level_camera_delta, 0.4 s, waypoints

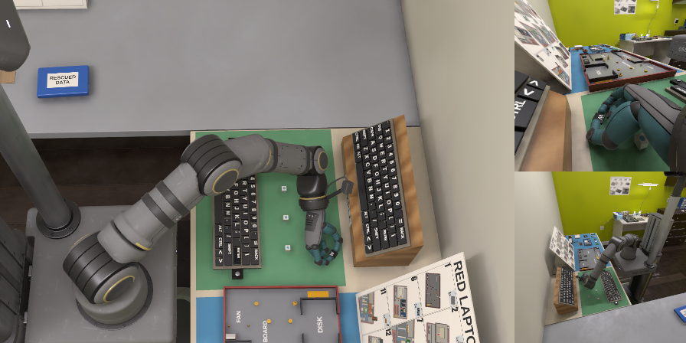R 219 1444 491, 61 68 -41, -56 1 -83, 6, tips 15 25 91, 15 52 91, 5 36 62. Base. Camera 1443, 3 90 43, 100 -4 0

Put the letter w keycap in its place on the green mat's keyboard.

R500490500500500500494t500509496i501490497m501500495 B500500500
